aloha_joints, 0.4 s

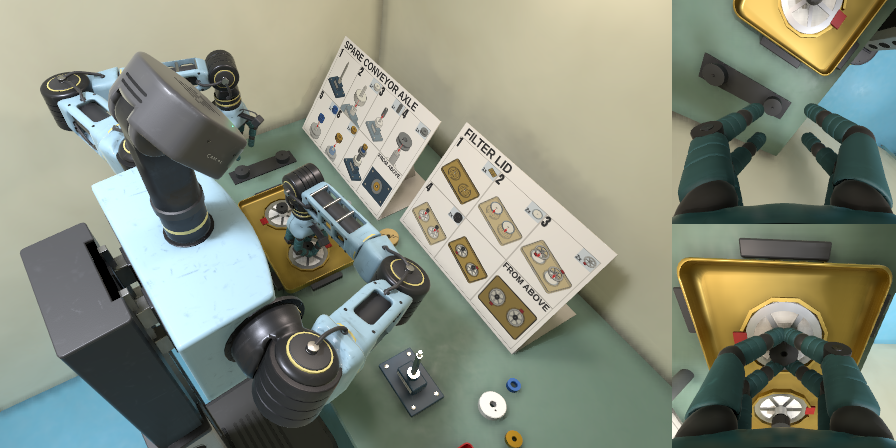R joints 63 -9 -90 84 -116 91 97, 318 144 34, -1 0 -100, -100 6 1, 0, tips 19 -5 129, 19 5 129, -19 8 129, -19 -7 129. L joints 95 109 -97 127 -93 89 -137, 308 441 140, 0 0 -100, -91 -42 0, 40, tips 18 28 131, 19 -28 131, -19 -28 131, -19 28 131. Torso joints 750. Base. Camera -19 -445 967, 36 51 -78, 82 -58 0
[1.660, 1.906, -1.702, 2.210, -1.621, 1.549, -2.398, 0.36, 0.018, 0.028, 0.131, 0.019, -0.028, 0.131, -0.019, -0.028, 0.131, -0.019, 0.028, 0.131, 1.105, -0.161, -1.568, 1.469, -2.032, 1.594, 1.685, 0.00, 0.019, -0.005, 0.129, 0.019, 0.005, 0.129, -0.019, 0.008, 0.129, -0.019, -0.007, 0.129, 0.750, 0.000, 0.000, 0.000]

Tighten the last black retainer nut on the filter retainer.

[1.661, 1.907, -1.700, 2.211, -1.619, 1.551, -2.398, 0.36, 0.018, 0.028, 0.131, 0.019, -0.028, 0.131, -0.019, -0.028, 0.131, -0.019, 0.028, 0.131, 0.960, -0.167, -1.447, 1.480, -2.200, 1.707, 2.746, 0.00, 0.019, 0.002, 0.125, 0.019, -0.006, 0.123, -0.019, -0.004, 0.123, -0.019, 0.006, 0.123, 0.749, 0.000, 0.000, 0.000]
